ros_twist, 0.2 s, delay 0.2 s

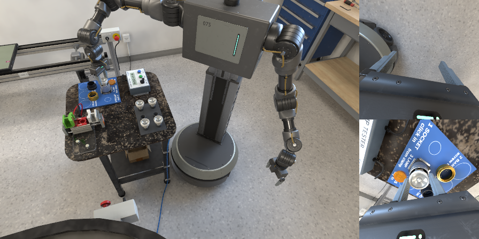R 266 -644 852, -1 -1 -100, 100 8 -1, 49. L 180 490 518, 0 0 -100, 77 64 0, 110. Base. Camera 968 245 1730, -57 -29 -77, -47 88 2

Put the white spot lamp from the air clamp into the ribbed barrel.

right_twist: {linear: {x: 0.000, y: 0.000, z: -0.015}, angular: {x: 0.00, y: 0.00, z: 0.00}}
right_gripper: {position: 0.044}
left_twist: {linear: {x: 0.000, y: 0.000, z: 0.000}, angular: {x: 0.00, y: 0.00, z: 0.00}}
left_gripper: {position: 0.110}
cmd_vel: {linear: {x: 0.000, y: 0.000}, angular: {z: 0.00}}
